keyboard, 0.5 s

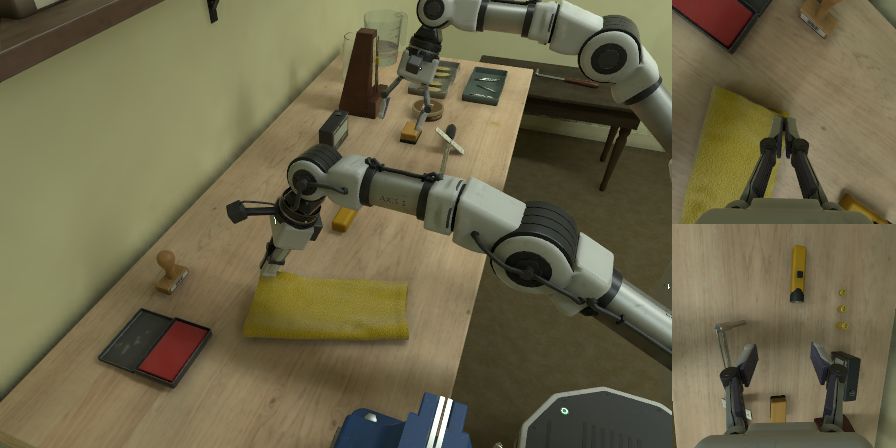R 125 529 952, -29 93 -25, -93 -21 30, 67. L -126 625 623, -41 91 4, -20 -13 97, 3. Camera 687, -1 65 76, 100 2 0

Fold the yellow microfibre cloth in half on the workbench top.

L> a3 f20 i2 q10 j1 x2
